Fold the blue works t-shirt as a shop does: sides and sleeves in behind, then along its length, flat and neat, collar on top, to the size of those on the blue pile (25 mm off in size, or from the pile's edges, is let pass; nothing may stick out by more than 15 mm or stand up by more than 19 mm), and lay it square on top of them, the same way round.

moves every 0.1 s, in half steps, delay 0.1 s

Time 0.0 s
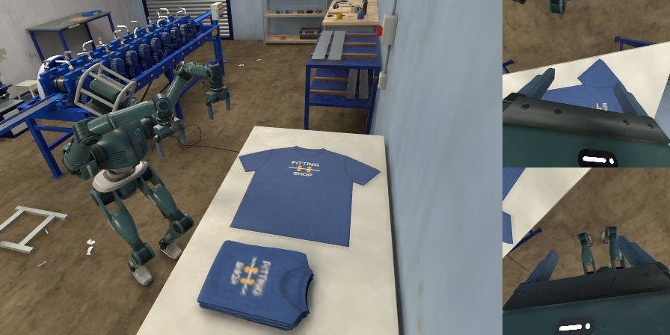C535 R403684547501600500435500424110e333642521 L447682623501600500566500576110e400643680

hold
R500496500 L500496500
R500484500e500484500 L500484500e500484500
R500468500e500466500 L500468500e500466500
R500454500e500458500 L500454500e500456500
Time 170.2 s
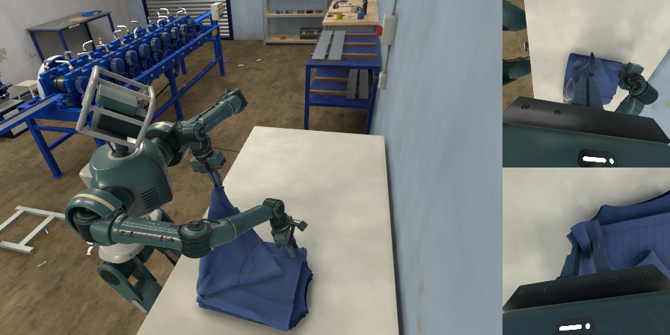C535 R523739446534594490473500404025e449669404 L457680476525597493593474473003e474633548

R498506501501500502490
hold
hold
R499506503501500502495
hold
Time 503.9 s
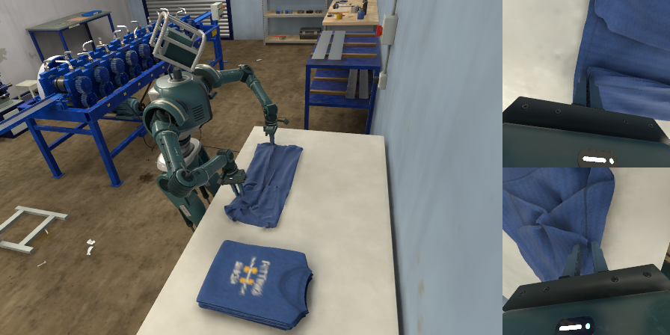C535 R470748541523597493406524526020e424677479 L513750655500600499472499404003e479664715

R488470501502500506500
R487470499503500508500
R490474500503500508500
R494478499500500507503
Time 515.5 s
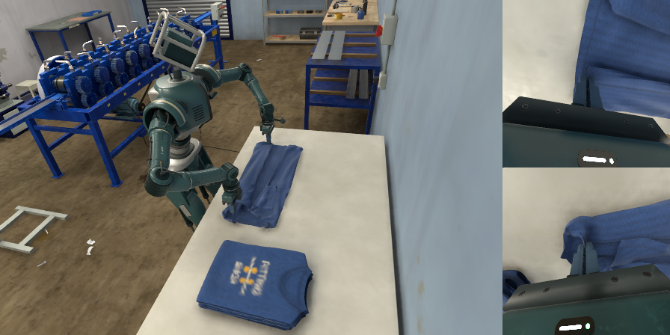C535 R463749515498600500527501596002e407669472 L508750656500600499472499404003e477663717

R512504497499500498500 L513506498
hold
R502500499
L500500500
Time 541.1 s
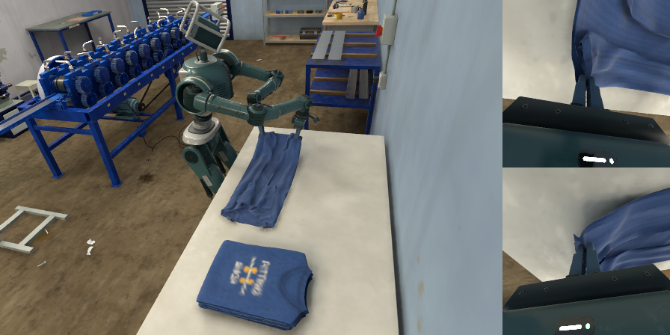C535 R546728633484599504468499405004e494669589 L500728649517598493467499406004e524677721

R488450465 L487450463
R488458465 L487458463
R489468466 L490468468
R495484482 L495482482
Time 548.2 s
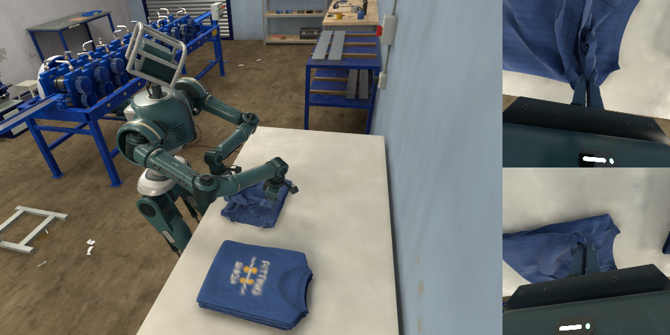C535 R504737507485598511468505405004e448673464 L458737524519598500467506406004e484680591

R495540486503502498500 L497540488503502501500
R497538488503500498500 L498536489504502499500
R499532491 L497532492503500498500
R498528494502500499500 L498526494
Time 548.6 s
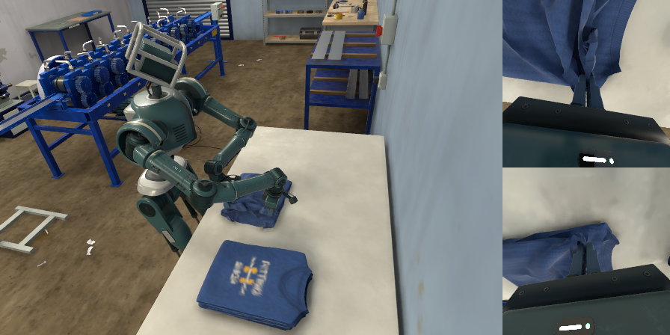C535 R503746504486598513468508406004e446677462 L457746521519598502466509406004e481683587

R499514498 L498514497
R499504498 L499504498
hold
hold
hold
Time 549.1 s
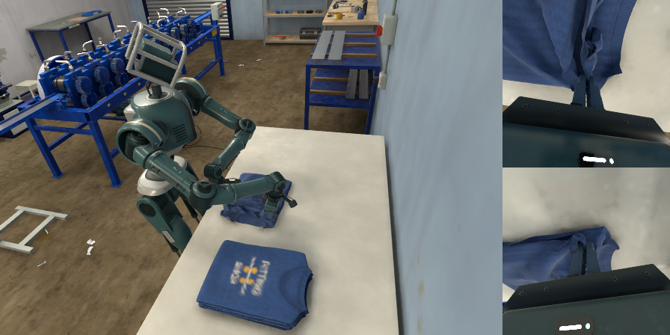C535 R503749504487598514468509406004e445679462 L457748520520598502467509406004e479685586

R502502506 L502502506
R505502514 L503502512
R505504518 L507504517
R505504518 L506504520
R504504517 L505504518
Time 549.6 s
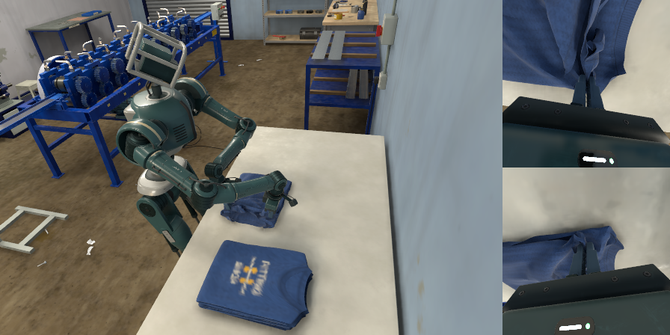C535 R504749506487598514468509406004e446679464 L458749523519598502467509406004e480685588

R505502514501500502518 L503504512502500499517
R500502500 L500502500
R498500489 L498500489
R496500491
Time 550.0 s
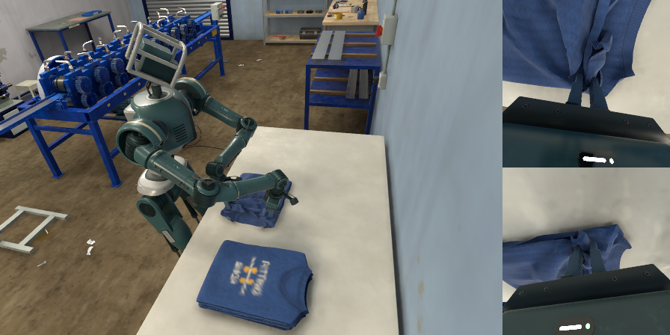C535 R504750508486598514468509406019e447679466 L458749525520598503467509406018e481685590

R499498496 L499498496
R501484497 L499484496
R499468496500500500497 L498470494500500500497
R497462495 L498462494500500500496
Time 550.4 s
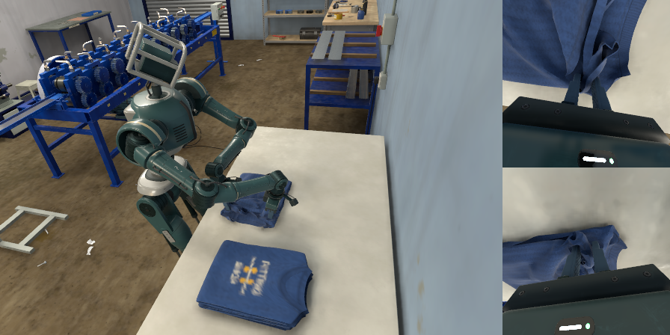C535 R504749507486598514468509406022e447679465 L458748524520598503467510406021e480685588

R498462497500500500497 L499462498
R501472502 L501472502
R504482509502500499496 L504484509501500502495
R510490525 L511490524503500501497
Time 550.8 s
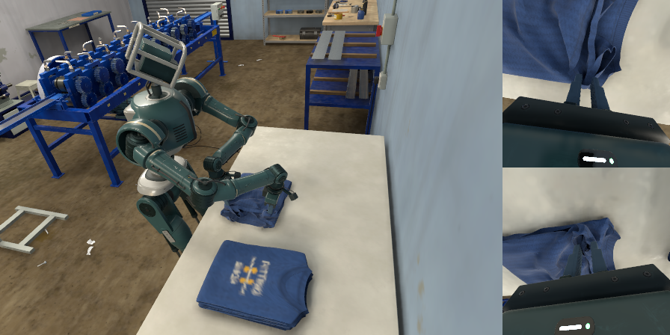C535 R504741506486598514468509406018e446675462 L458740523520598503467509406017e482682587

R514494541502500499496 L517494539
R516498552504500499500 L522498550503500498500
R518500555 L523500555503500498495
R516504552503500498500 L519504553506500498500
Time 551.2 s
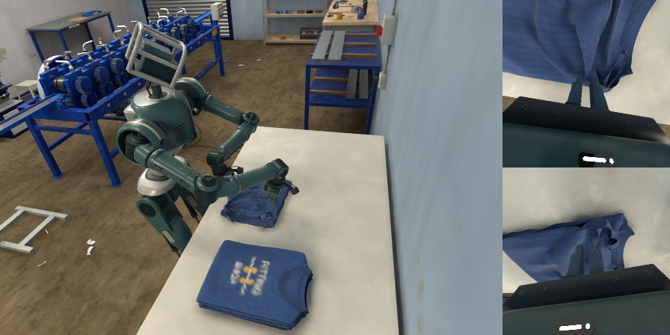C535 R506739515487598516468511406010e449675467 L461739531520598504467511406014e485680594

R513510547505500497500 L515510548506500498494
R510518539506500498500 L513518540504500499500
R510524532504500499503 L510524532504500499500
R506528520502500499503 L505528518
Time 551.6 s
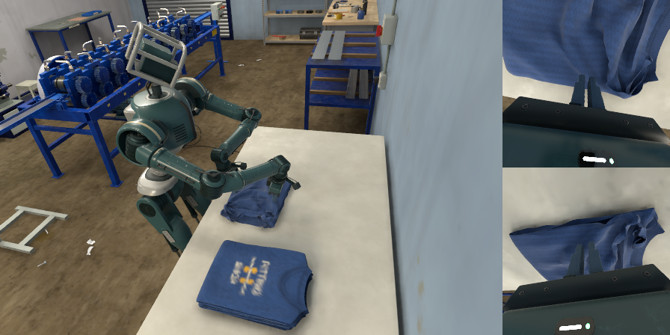C535 R509742525488597520468515406010e453677475 L465741541521597508467515407007e487680603

R502530506502500499496 L502530506
R499530496 L499530496
R498528489 L496528491
R495518486 L495518486
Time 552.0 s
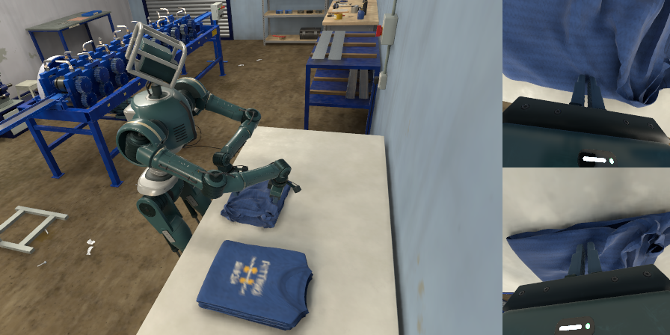C535 R510748527488597521468516407007e453680478 L465747543521597509467516407007e486682605

R495506482 L493506483
R493500478497500499500 L491500480
R491500477 L490500475
R492500474498500501500 L491500472497500499500
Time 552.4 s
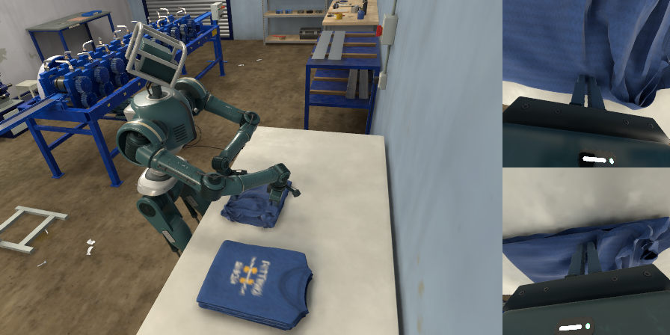C535 R509750523489597520468516406007e451681475 L464750540521597509467516407007e485684601

R493500471 L491500472
R491500470498500501500 L490500471497500502500
R489502469 L490502468
R487502467496500501500 L490502468497500499500
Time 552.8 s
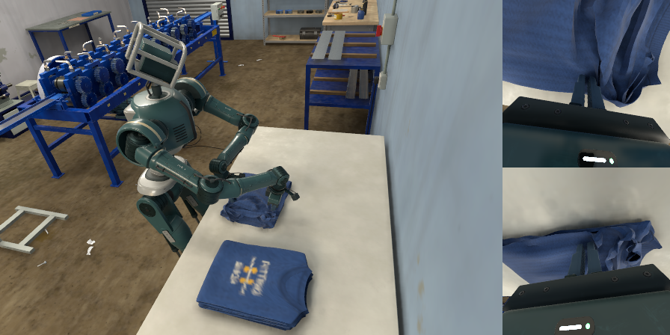C535 R507750517488597519468515406007e449680471 L462750534521597508467514407007e483685596

R489500466 L489500466496500501500
R489498466497500502500 L486500466
R488500465497500502500 L486500466497500502500
R487502463 L488500465496500501500
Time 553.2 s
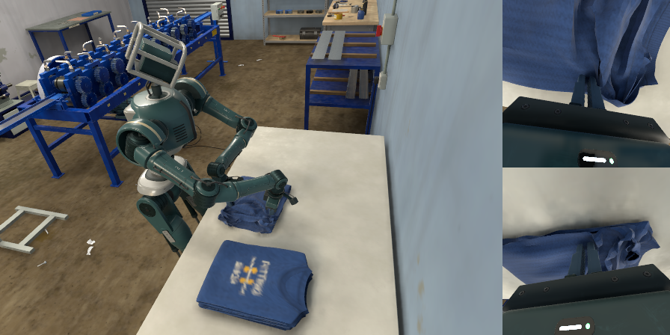C535 R505750510488598517468512406007e447680466 L460750526520598506467512407007e480686590

R487502463497500502500 L487500463496500501500
R488500465494500502500 L487500463496500501500
R489498466494500502500 L488500465494500502500
R488500465495500503500 L489500466494500502500
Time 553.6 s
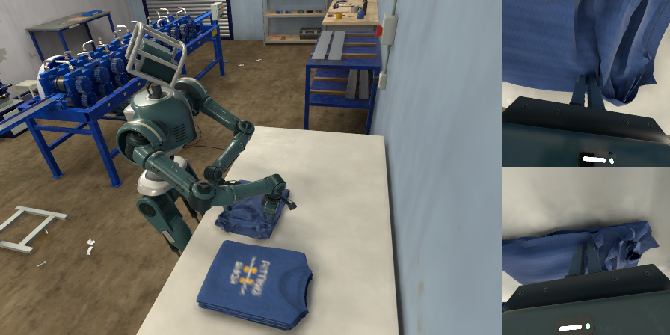C535 R502751502487598514468509406007e444679461 L457750518520598503467509406007e477687584

R489500466495500503500 L489498466494500502500
R490496468494500502500 L490496468492500503500
R491492470491500501500 L490492471491500504500
R493484476491500504500 L491482477492500503500
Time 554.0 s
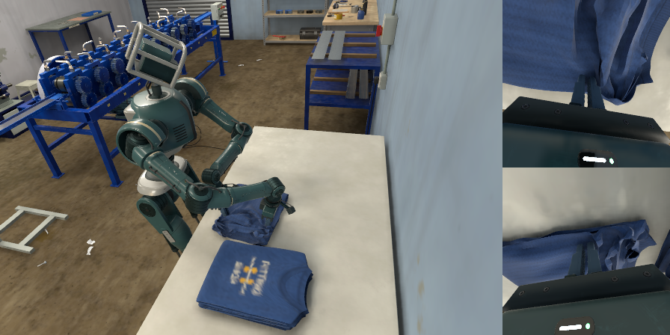C535 R500750495485598510468504405007e442678458 L455750511518598498467504406007e475687580

R496476483492500503505 L496474483494500502505
R498470494 L500472493
R500470500498500501514 L500472500498500501509
R503470505 L503470505
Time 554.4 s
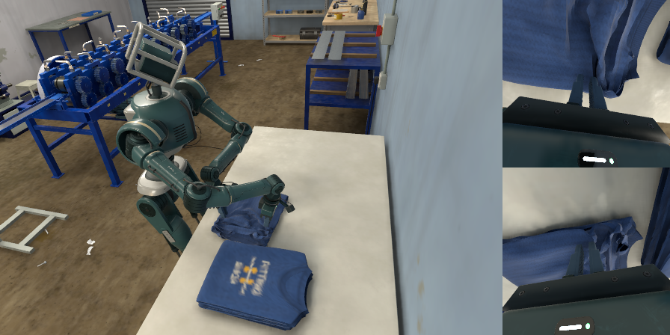C535 R498745491484599504468499405012e442675456 L453745507516598494467499406012e475686579

R503470508500500500510 L506470508500500500511
R503470512 L505472511
R505472514500500500510 L505472514500500500511
R507474517 L506474515
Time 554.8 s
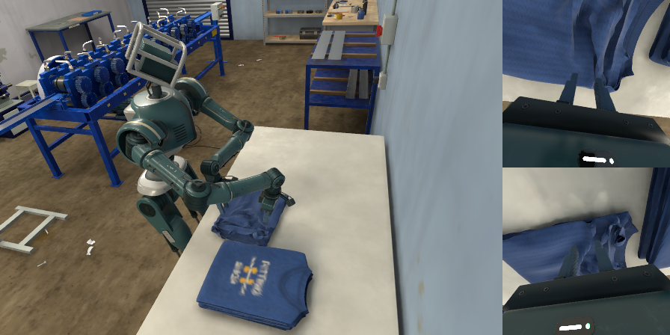C535 R499739492484599504467499405031e442672455 L454738509516598493467499406031e477683580

R507476517 L507476517
R504486509 L504486509
hold
R500500500 L500500500
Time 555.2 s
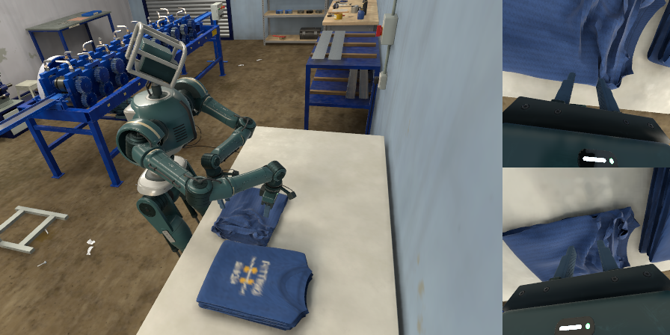C535 R500734495483599504468499405040e444670457 L455733512516598493467499406040e480681583

hold
hold
hold
R507502514502500499494 L507502514499500498494
R514502531501500497486 L514502531499500498486
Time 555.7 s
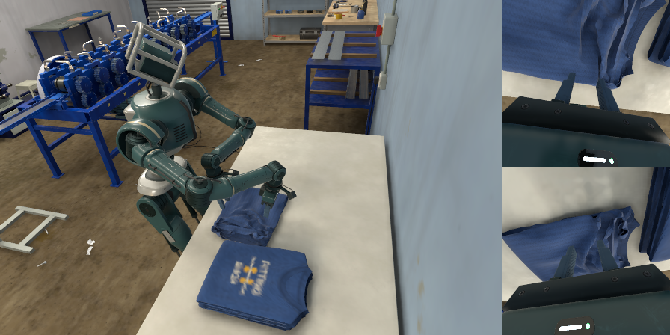C535 R500734495483599504468499405040e444670457 L455733512516598493467499406040e480681583

R519502545499500496500 L518502541499500496500
R521502549501500494491 L519504545498500494490
R521504549503500493500 L521506549498500494500e520492547
R522508553502500492494 L520508551499500496494
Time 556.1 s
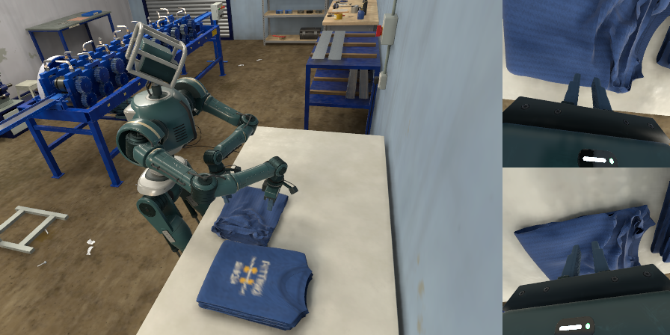C535 R504734504486599505468500405019e448671462 L459734520519598492466499406019e483681591

R523510555502500492500 L520510551499500496500
R522510553502500492497 L520510551498500494497
R518510551502500492500 L518512551498500494500
R515514550504500492500 L517516549498500494500
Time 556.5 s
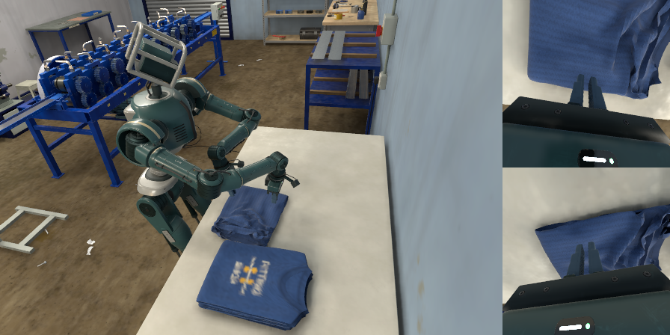C535 R509736516492599506468503405009e452672470 L463736531523597491466499406010e487680602

R514524549504500492500 L517524549498500494500
R514532546504502492500 L514534546498500494500
R510540532503500493500 L508540533
R506544515 L505542518499500498503
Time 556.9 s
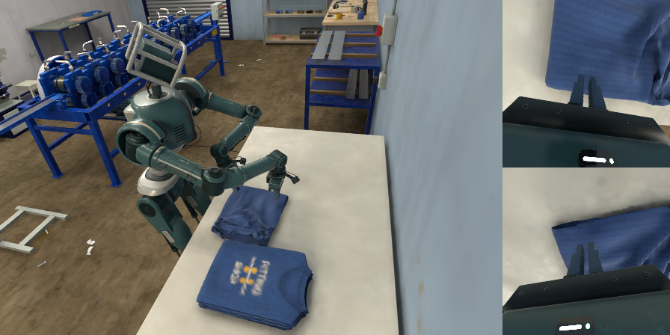C535 R512741527498600509468508406009e454675476 L467741542528595489466499406010e487681613

R502546506 L503542508
R501542502 L501538502500500500496
R500526500502500499497 L500524500
R500508500 L500508500500500500496
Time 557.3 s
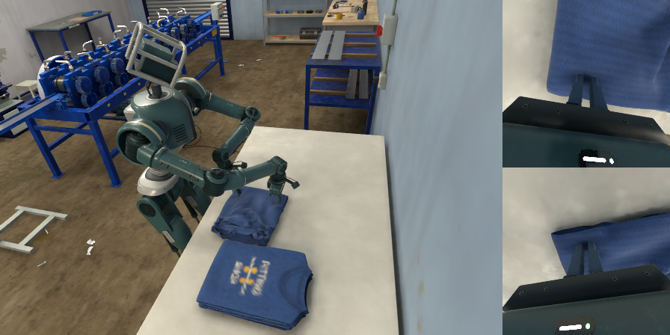C535 R513751529499600509468509406009e454679480 L467750545529595489466499406012e485685617

hold
R500500500500500500506 L500500500
hold
hold
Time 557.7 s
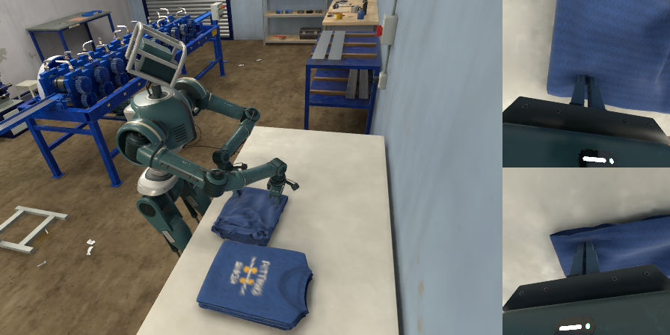C535 R513752529500599510468510406005e453680480 L467751545529595489466499406007e485686617

hold
hold
R502500506 L502500506
R503500512 L503500512
R505500518 L505502518
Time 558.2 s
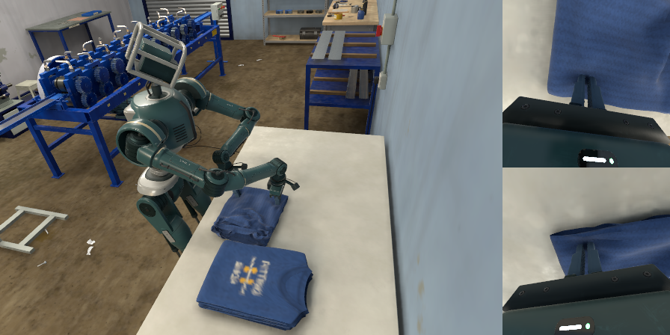C535 R513752530500599510468510406007e454680481 L467751545529595489466499406007e485686617

R506502520502502499500 L506502520
R506502523 L507500522e504490519
R507500524502500499500 L509500523e505486521
R508500526 L508502526
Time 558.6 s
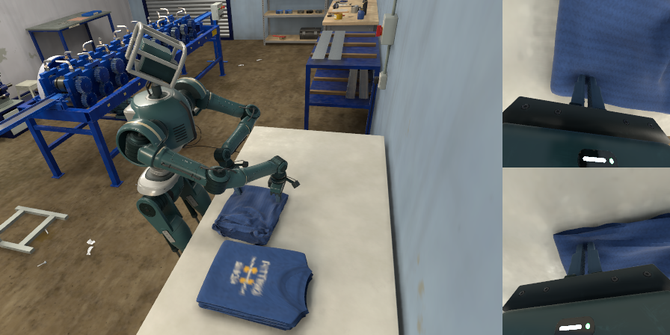C535 R514752534500599511468510406007e455680484 L469751550529595488466499406007e485684621

R508500526502500499500 L509502528
R508502526503500498500 L509502528
R507502529 L509500528
R507500529503500501500 L507500529
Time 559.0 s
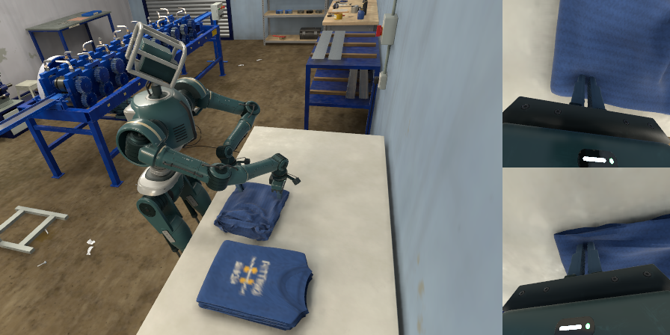C535 R516752540501599513468512406007e456680489 L471751556529595488466499406007e485682628

R509500530 L509502530
R509502528502500499500 L509502528
R508502526503500498500 L508500526
R507500524 L508500526
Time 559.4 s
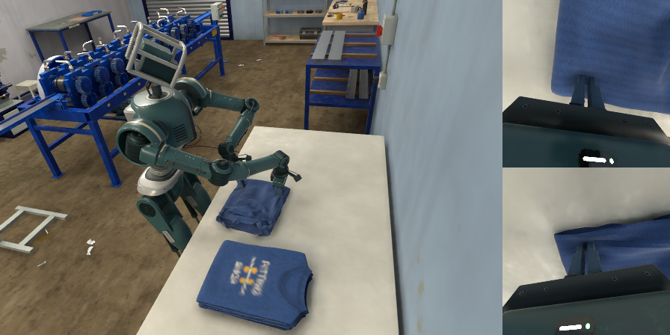C535 R518752546501599514468514406007e457680496 L472751562529595488466499406007e484681635

R508500526502500499500 L508502526
R507500524 L509502523
R505500521502500499500 L506502520
R506502515 L505502518
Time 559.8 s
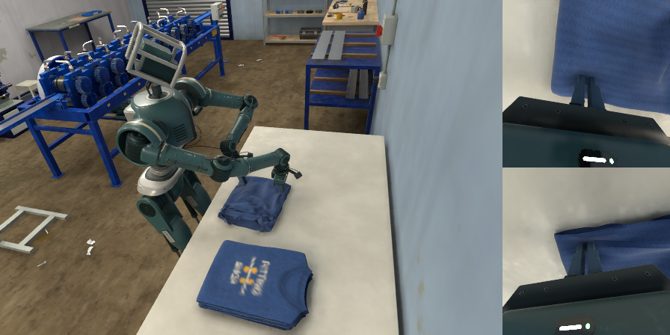C535 R519752552502599515468515406007e457680502 L474751567529595488466499406007e483679641

R505502514 L505502514e501488512
R504500509 L504500509e501492504
R501500504 Le499498503
hold
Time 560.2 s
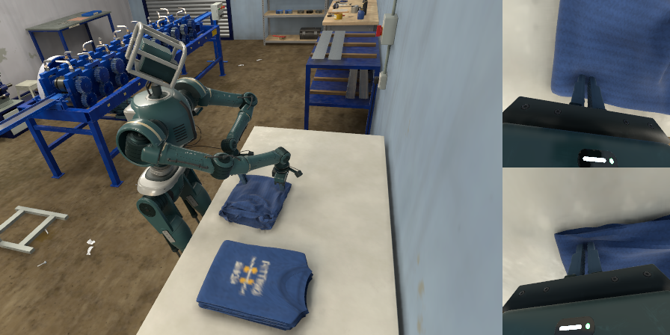C535 R520752554502599516468516407007e458679506 L475751570529595488466499406007e483677644

hold
L500502500
hold
R502498499 L500498500
R499480496501500502500 L498482494
R495460489499500503500 L497464488501500502500
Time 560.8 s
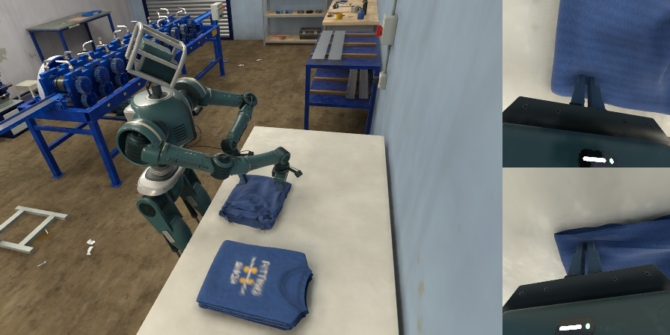C535 R520752554502599516468516407007e458679505 L475751570528595489466499406007e482677644

R492450481496498505500 L492454481502500503500
R491448477497498507500 L489452476502500506500
R487456467497500507500 L487458467502500506500e519484460
R482466456496500508500 L482468456503500505500e521492445
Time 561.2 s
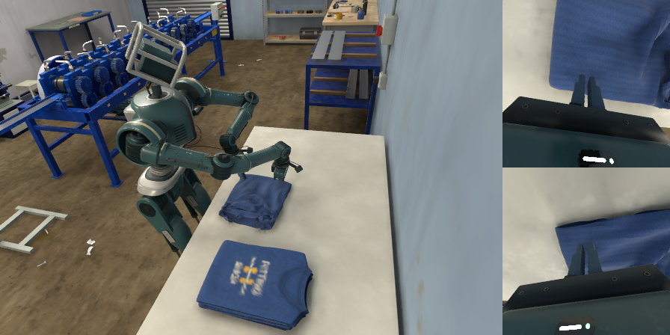C535 R518742551499599515469513406007e459675499 L473742566526596489466499406007e485674640

R478472443496500508500e493496447 L478474443502500503500e519500432
R474476433495502506500 L473476436501500504500e515504422
R469482427493502507500 L470478428501502504500e510506416
R469482422494500509500 L470482424501502504500e504506410
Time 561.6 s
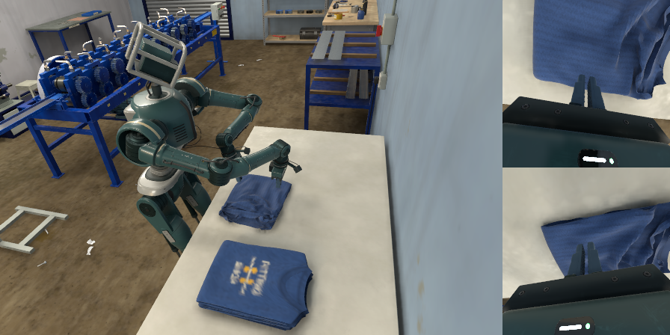C535 R514736539494599511467509406007e458674486 L468735554523597491466499406007e489674626

R470488424496500508500 L471488425501502504500
R472494427496500508500 L473494431501502504500
R475498435496500508500 L474500438503500505500
R479502444496500508500 L479502444503500505500
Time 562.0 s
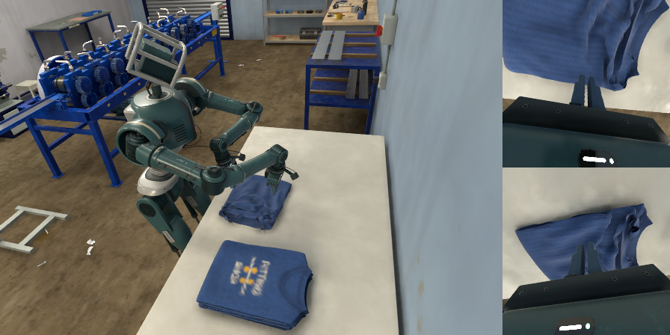C535 R507733522489599507466503406007e453672473 L462733538519598491465499406007e489675608

R481504450497500507500 L482504452501500504500
R485506460499500506500 L484506462
R491504477498500504500 L491504480
L498502494
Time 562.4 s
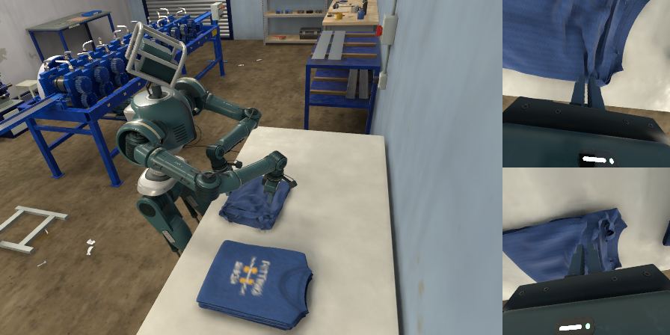C535 R503733511484599505466500406007e450672466 L458733528516598493465499406007e486677596

hold
L500500500
R500500500500506500500
R500500500494538502500
